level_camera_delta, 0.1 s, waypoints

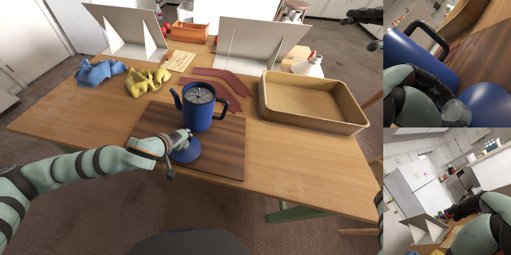R 294 94 284, -96 19 19, 17 -11 98, 81, tips 13 -10 103, 18 89 104, 3 90 105. L -15 455 265, 16 95 26, -61 30 -74, 25, tips 13 -20 104, 18 -58 105, 3 -58 105. Camera 1269, 2 80 60, 100 -2 0

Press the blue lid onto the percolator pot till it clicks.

R499500500500500500500 L499501500500500500485t503469488i499520492m501512496
